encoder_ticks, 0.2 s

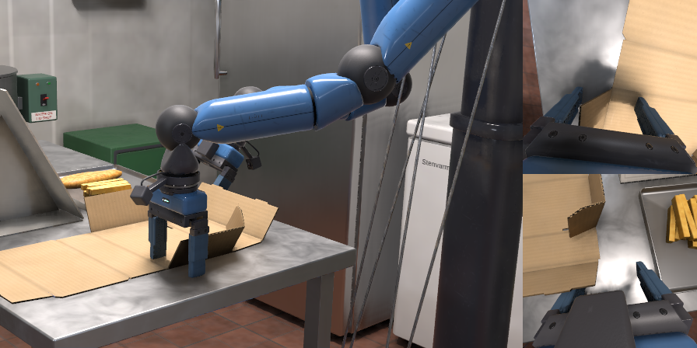R joints 9 -19 108 11 -55 -29, 442 -236 28, 59 7 -81, 26 -96 11, 92. L joints -16 35 46 1 -80 -149, 598 63 14, -1 -2 -100, 27 -96 2, 93. Torso joints 819. Base. Camera 1125 1331 512, -46 -85 -25, -89 46 4
2147,1836,3279,2173,1423,1714,92,1868,2442,2568,2064,1132,357,93,819,0,0,2048

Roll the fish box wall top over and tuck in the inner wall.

2144,1845,3272,2170,1419,1719,92,1860,2468,2493,2048,1152,363,94,818,0,0,2048
